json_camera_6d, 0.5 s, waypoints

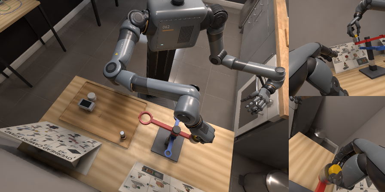R 237 170 665, -3 49 87, 90 40 -19, 20, tips 17 28 123, 25 65 124, 6 66 124, -14 43 56. L 581 47 869, -70 56 43, 29 -33 90, 96, tips 17 13 122, 29 -106 123, 6 -107 125, -18 -107 121. Base. Camera 976, 1 -51 -86
{"right": {"position": [0.237, 0.170, 0.665], "rotation": [0.440, -0.777, 0.450, 0.898, 0.396, -0.193], "gripper": 0.020, "thumb": [0.017, 0.028, 0.123], "index": [0.025, 0.065, 0.124], "middle": [0.006, 0.066, 0.124], "ring": [-0.014, 0.043, 0.056]}, "left": {"position": [0.581, 0.047, 0.869], "rotation": [-0.646, -0.760, -0.065, 0.294, -0.327, 0.898], "gripper": 0.096, "thumb": [0.017, 0.013, 0.122], "index": [0.029, -0.106, 0.123], "middle": [0.006, -0.107, 0.125], "ring": [-0.018, -0.107, 0.121]}, "base": [0.000, 0.000, 0.000]}

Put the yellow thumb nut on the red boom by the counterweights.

{"right": {"position": [0.241, 0.171, 0.667], "rotation": [0.995, -0.068, 0.072, 0.096, 0.862, -0.497], "gripper": 0.006, "thumb": [0.020, 0.054, 0.114], "index": [0.024, 0.053, 0.120], "middle": [0.006, 0.052, 0.118], "ring": [-0.014, 0.043, 0.056]}, "left": {"position": [0.581, 0.048, 0.869], "rotation": [-0.647, -0.760, -0.066, 0.294, -0.328, 0.898], "gripper": 0.096, "thumb": [0.017, 0.013, 0.122], "index": [0.029, -0.106, 0.123], "middle": [0.006, -0.107, 0.125], "ring": [-0.018, -0.107, 0.121]}, "base": [0.000, 0.000, 0.000]}
